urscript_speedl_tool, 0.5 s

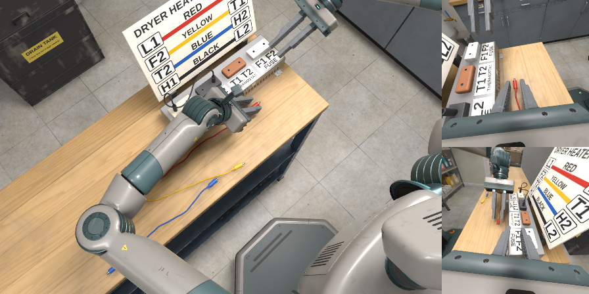R 161 895 625, -71 53 -46, -54 0 84, 28. L 92 976 484, 55 71 44, 62 0 -78, 27. Base. Camera 1008, 0 94 34, 100 0 0

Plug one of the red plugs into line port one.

speedl(in_tool([0.000, 0.000, 0.000, 0.00, 0.00, 0.00]), a=5) # right
rq_move(200) # right
speedl(in_tool([-0.009, -0.002, 0.018, 0.02, 0.01, -0.01]), a=5) # left
rq_move(202) # left
set_base([0.000, 0.000, 0.000])
